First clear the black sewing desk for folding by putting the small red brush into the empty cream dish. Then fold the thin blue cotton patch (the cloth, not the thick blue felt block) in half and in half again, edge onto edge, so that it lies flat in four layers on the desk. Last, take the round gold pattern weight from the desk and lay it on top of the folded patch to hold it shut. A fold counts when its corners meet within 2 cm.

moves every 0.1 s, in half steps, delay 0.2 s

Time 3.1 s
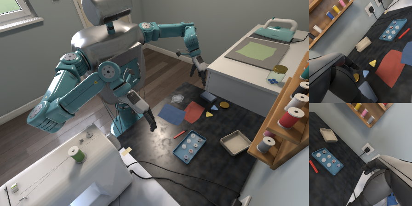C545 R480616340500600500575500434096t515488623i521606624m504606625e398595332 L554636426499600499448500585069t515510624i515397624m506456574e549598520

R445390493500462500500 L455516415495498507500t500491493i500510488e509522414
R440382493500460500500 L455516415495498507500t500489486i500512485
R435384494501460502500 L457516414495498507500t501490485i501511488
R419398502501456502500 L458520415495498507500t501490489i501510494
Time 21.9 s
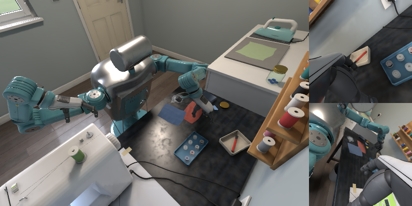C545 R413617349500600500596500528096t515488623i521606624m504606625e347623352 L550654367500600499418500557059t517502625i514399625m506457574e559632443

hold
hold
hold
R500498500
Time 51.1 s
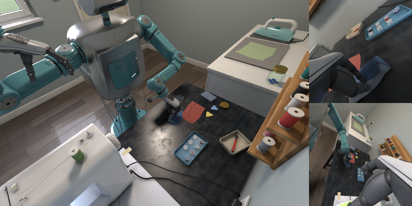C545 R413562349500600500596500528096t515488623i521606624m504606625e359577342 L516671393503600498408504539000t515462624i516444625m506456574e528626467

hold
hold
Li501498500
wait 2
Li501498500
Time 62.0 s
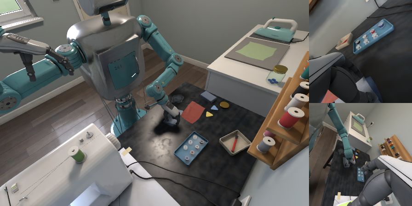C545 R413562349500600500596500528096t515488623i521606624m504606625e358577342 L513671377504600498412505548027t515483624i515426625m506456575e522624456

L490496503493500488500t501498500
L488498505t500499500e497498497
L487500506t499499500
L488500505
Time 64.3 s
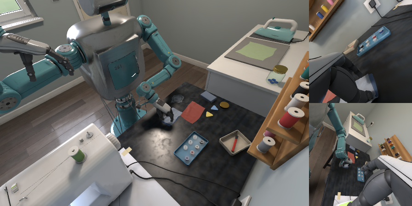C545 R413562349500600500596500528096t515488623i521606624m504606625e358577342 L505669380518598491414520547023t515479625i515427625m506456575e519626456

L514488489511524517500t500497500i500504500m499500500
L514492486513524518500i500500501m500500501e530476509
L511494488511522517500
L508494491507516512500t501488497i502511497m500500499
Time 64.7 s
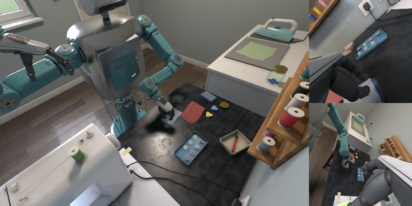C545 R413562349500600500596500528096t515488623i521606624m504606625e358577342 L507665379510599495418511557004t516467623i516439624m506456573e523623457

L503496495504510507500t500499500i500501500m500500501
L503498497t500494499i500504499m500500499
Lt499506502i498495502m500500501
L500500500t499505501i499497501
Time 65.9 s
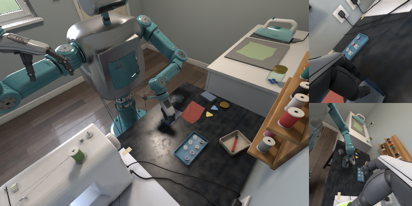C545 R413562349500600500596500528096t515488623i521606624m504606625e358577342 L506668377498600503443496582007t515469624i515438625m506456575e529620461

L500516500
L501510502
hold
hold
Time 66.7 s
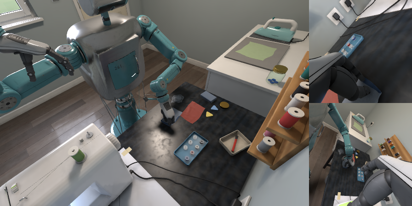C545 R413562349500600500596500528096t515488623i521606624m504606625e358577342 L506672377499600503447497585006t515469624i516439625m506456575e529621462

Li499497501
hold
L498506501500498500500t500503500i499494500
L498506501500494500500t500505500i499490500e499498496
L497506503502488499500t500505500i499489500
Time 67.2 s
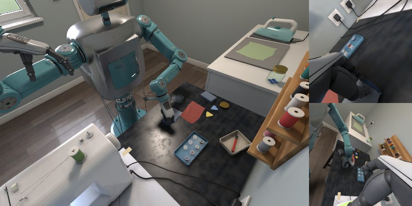C545 R413562349500600500596500528096t515488623i521606624m504606625e358577342 L506672377499600501447499585006t515469624i515439625m506456575e529622463

L495506504502484499500t500506501
L495506504500482500500i500493501
L495506504501482502500t501505500
L495506504501484502500
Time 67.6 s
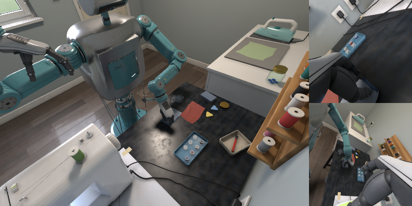C545 R413562349500600500596500528096t515488623i521606624m504606625e358577342 L505672378500600500440500580013t514472624i515431625m506456575e528622461

Lt501504500
Lt500493499i500504499m500500499
Lt501481496i501515496m500500497
Lt502472491i503526492
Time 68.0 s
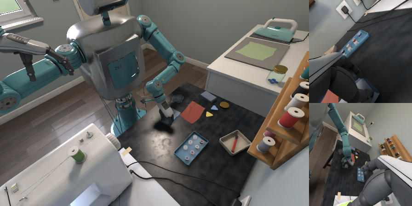C545 R413562349500600500596500528096t515488623i521606624m504606625e358577342 L505672378499600500434499575019t515477624i515429625m506456575e526623460

Lt503474490i504525491m500500497
L500500500500498500500t501487495i502512496m500500497
Lt501492498i501507498m500500497
L500498500t500494499i500505499m500500497
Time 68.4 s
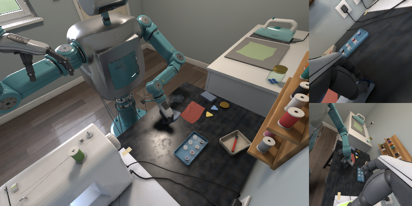C545 R413562349500600500596500528096t515488623i521606624m504606625e358577342 L505672378499600501433499575000t516459620i517444622m506456571e526624460

L500488500t500497500i500503500m500500497
L502474499500502500500t500499500i500501500m500500497
L503470500500510500500t500501501i500500501m500500497
L504474502500522500500t500502501i500498501m500500497
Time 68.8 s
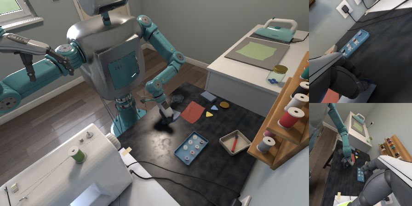C545 R413562349500600500596500528096t515488623i521606624m504606625e358577342 L504671378499600501433499574000t516459621i516444623m506456568e526623460

L508476504500538500500t499503501i499497501m500499499
L511474504500548500500m500500501e542468525
L515476506500554500500t500502501m500500503e544462531
L519478505500556500500t500509501i499495501m500501509
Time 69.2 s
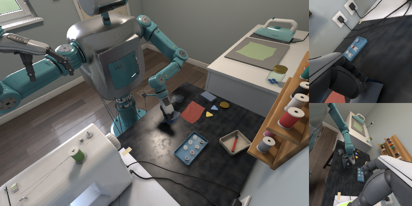C545 R413562349500600500596500528096t515488623i521606624m504606625e358577342 L506665379500600501450499586000t516461623i516442624m507456564e530620462

L524484506498558501500t500509501
L528490508498556501500
L530492509500556500500
L532494510500558500500
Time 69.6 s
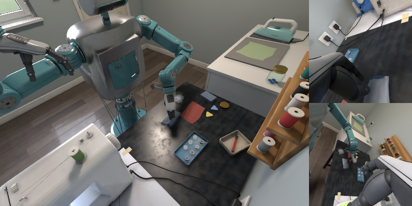C545 R413562349500600500596500528096t515488623i521606624m504606625e358576342 L510661380500600500489500599007t515469624i515437625m507457573e538612469

L532494510500558500500
L532494510500556503500
L528494508500552503500
L524494506500544500500
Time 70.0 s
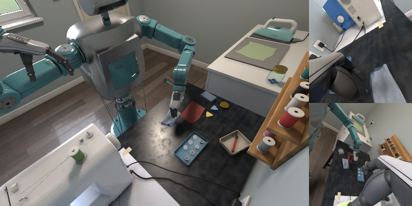C545 R413562349500600500596500528096t515488623i521606624m504606625e358576342 L517659382501600500530500595009t515471624i515436625m507457574e543606474

L517498504500534500500
L511500504500522500500
L505500503500512500500
hold
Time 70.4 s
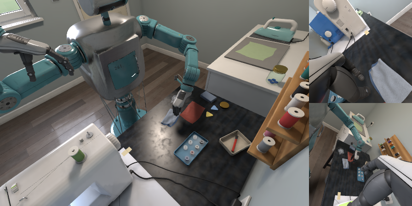C545 R413562349500600500596500528096t515488623i521606624m504606625e358576342 L521659383500600500556500583009t515471624i515436625m507457574e544604473

hold
L482508507t500498500i500501500
L465514511500498500500t500496500i501504500
L454516517500496500500
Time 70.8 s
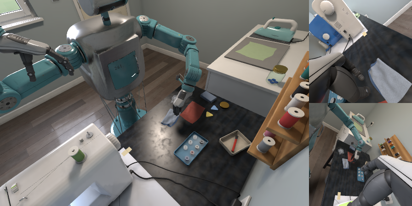C545 R413562349500600500596500528096t515488623i521606624m504606625e358576342 L521658384500600500559500581009t515471624i515436625m507457574e544604472

L450516518500496500500t500496500i501504500
L447520518i500504500e501506507
L450522515500498500500t500497500i500504500
L465524511t500497500i500504500
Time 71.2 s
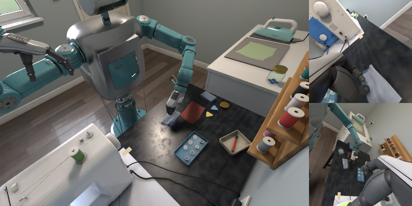C545 R413562349500600500596500528096t515488623i521606624m504606625e358576342 L511662387500600500557500582002t515466624i516441625m507457574e543606475

L479528509500498500500t499497500i500504500
L491526505t499497500i500504500
L496526501t500497500i501505500
L500524500t500496501
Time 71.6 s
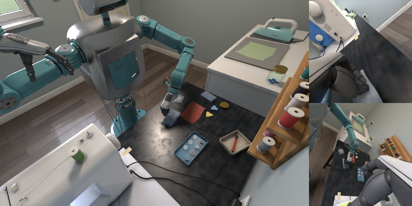C545 R413562349500600500596500528096t515488623i521606624m504606625e358577342 L505667389500600500556500583000t515463624i516445626m507457574e543608475

L502518499t500496500i500504499
L500510500t500495500i500505498
Lt500493499
Li501504499
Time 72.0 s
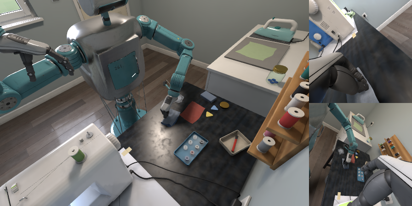C545 R413562349500600500596500528096t515488623i521606624m504606625e358577342 L505671389500600500556500583000t515460625i517448626m507457574e542611475

Lt501493499
hold
L500498500t501495499i500503499
L500482500t500501500i499498500
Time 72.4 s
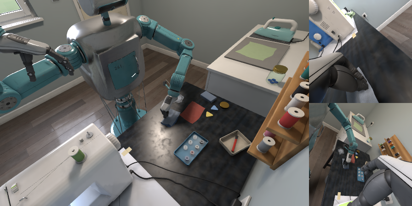C545 R413562349500600500596500528096t515488623i521606624m504606625e358577342 L505671389500600500556500583000t514459626i517448626m507457574e542611475

L502466490t500508499i498489501
L506464469t501511499i498486501
L509472454i499486500
L510482455t500506499i499494498
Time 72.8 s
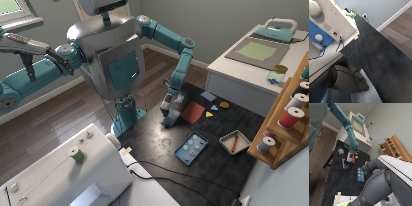C545 R413562349500600500596500528096t515488623i521606624m504606625e358577342 L505667388500600500556500583000t515463626i516445627m507457574e542609475

L507490468
L504494483
L501498494
hold
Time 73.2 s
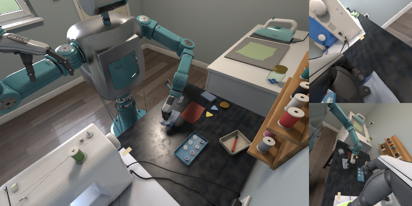C545 R413562349500600500596500528096t515488623i521606624m504606625e359577342 L507664380500600500556500583009t515470624i515435625m507457574e540607468

hold
L500514500
L499526498
L497532500
L500530500
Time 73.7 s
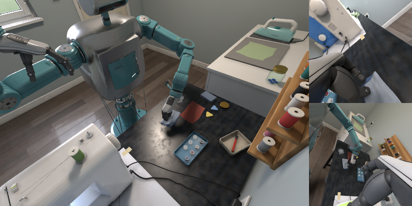C545 R413562349500600500596500528096t515488623i521606624m504606625e358577342 L507664379500600500556500583009t515471624i515435625m507457574e540608467

L500528500
L500522500
L500512500
hold
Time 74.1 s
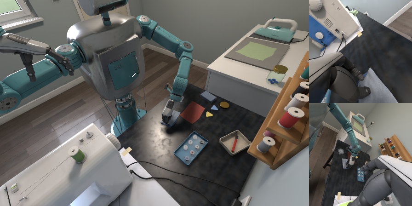C545 R413562349500600500596500528096t515488623i521606624m504606625e358577342 L507671379500600500556500583009t515471624i515435625m507457574e538611467

hold
Lt500497500i500502500
Lt500495500i500504500
Li500505500
Lt500499500i500501500
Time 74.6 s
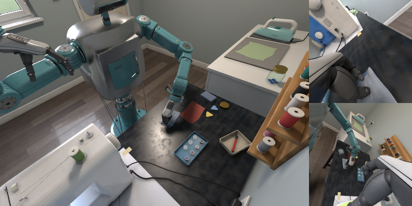C545 R413562349500600500596500528096t515488623i521606624m504606625e358577342 L506672379500600499556500583008t515470624i515436625m507457574e538612467

Lt501496499i501505499m500500499
Lt501493498i501507498m500500497
hold
Lm500500497
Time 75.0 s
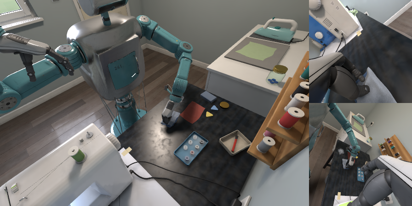C545 R413562349500600500596500528096t515488623i521606624m504606625e358577342 L507672379500600499556500583001t515466624i516441625m507457573e538612467

Lm500500497
Lm500500497
Lm500500497
Lm500500497
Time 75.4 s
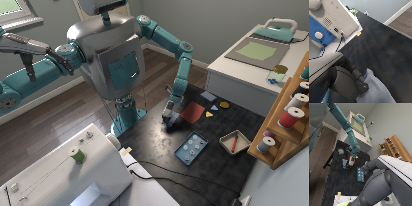C545 R413562349500600500596500528096t515488623i521606624m504606625e358577342 L507672379500600500556500583000t516461623i516445624m507456569e538612467

Lm500500497
Lm500499498
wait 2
Lt500496499i500504499m500500499
Lt501495499i501505499
Lm500500498
Lt501494498i501505498
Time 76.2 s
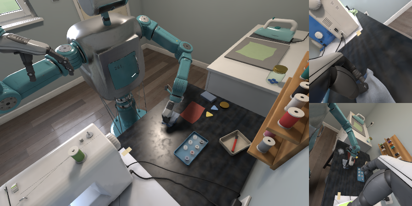C545 R413562349500600500596500528096t515488623i521606624m504606625e358577342 L507672379500600499556500583000t516461623i516446624m507455564e538612467

Li501506498
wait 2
L504490505494500505500e510496515
L505478509485500513500e515500534
L509466514477500516500
L513462518474500519500
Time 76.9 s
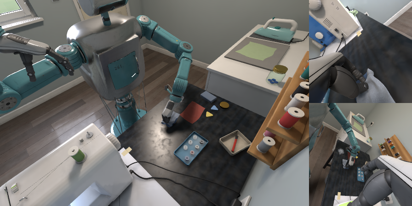C545 R413562349500600500596500528096t515488623i521606624m504606625e359577342 L507671379499600498556502583000t516460623i517446624m507455563e539611468

L518468524471500521500
L523478531471500521500
L525494534471500521500
L524510532473500520500
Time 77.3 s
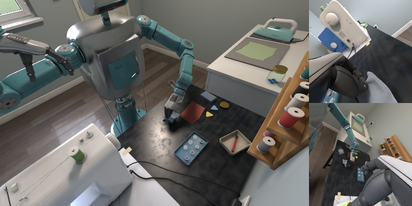C545 R413562349500600500596500528096t515488623i521606624m504606625e358577342 L508664382488598482554522581000t516460623i517446624m507455563e542614480

L520524527476500518500
L516528523480500514500
L511528517489500509500
L506524511
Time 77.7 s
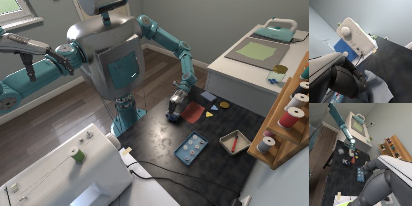C545 R413562349500600500596500528096t515488623i521606624m504606625e358577342 L513664388473588461549548573000t516460623i517446624m507455563e538623493

L503516503
hold
L500500500
hold
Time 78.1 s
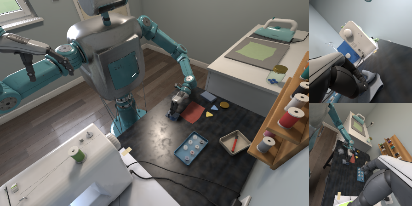C545 R413562349500600500596500528096t515488623i521606624m504606625e358577342 L515669391469585457547553571000t516460623i517446624m507455563e534627496

hold
Lt500498500i500502499m500500502
Lt499505501i499495500m500501504
Lt499510502i498490501m499501509
Lt500510501m499501506
hold
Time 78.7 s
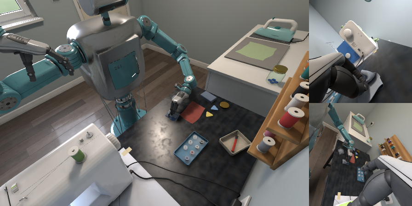C545 R413562349500600500596500528096t515488623i521606624m504606625e358577342 L515669391469585457547553571000t516461623i516445624m507456565e534627496

Lt500503500m500500502
Li500499500m500500502
Lm500500502
Lm500500502
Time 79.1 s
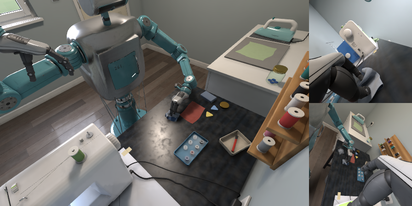C545 R413562349500600500596500528096t515488623i521606624m504606625e358577342 L515669391469585457547553571009t515470624i515436625m506457571e534627496

L501500502502500499500
L508492509508500494500
L513482515515500487500
L511476517520500486500e538446502
L507472512520500486500
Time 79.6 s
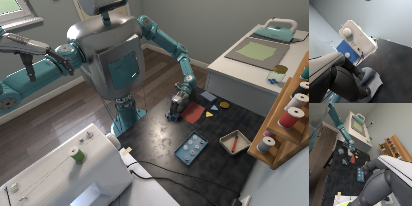C545 R413562349500600500596500528096t515488623i521606624m504606625e358577342 L515669392471586459548551572010t515471624i515436625m506457574e536626496

L505464503523500484500
L502458496526502484500
L506454485527500483500
L509456477527500480500
